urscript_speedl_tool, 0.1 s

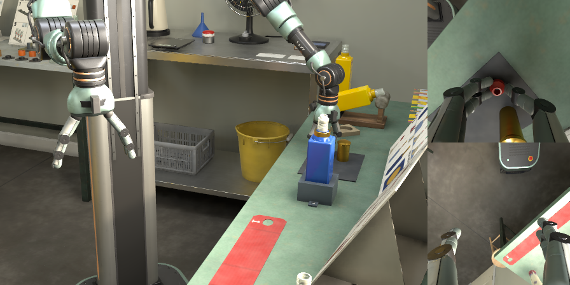R -237 436 1086, 0 100 0, 91 0 42, 126, tips 0 -75 146, 12 74 147, -12 74 147. L 356 664 1732, 0 100 0, 91 0 42, 18, tips 0 17 144, 12 -18 146, -12 -18 146. Base. Camera 690, 0 35 94, 100 -1 0

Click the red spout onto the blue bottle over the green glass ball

speedl(in_tool([0.000, 0.000, 0.000, 0.00, 0.00, 0.00]), a=5) # right
rq_move(0) # right
set_thumb([0.000, 0.000, 0.000]) # right
set_index([0.000, 0.000, 0.000]) # right
set_middle([0.000, 0.000, 0.000]) # right
speedl(in_tool([-0.039, -0.027, -0.114, 0.00, 0.02, -0.17]), a=5) # left
rq_move(249) # left
set_thumb([0.000, 0.000, 0.000]) # left
set_index([0.000, 0.000, 0.000]) # left
set_middle([0.000, 0.000, 0.000]) # left
set_base([0.000, 0.000, 0.00])
